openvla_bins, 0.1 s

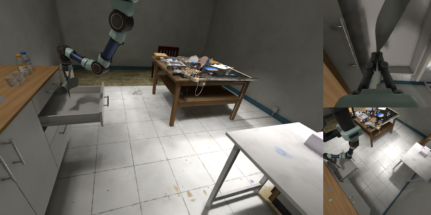R -769 -226 1219, -20 85 48, 95 4 32, 2. Base. Camera 1368, 11 -86 -51

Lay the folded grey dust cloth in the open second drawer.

128 134 131 128 128 128 15 128 128 128
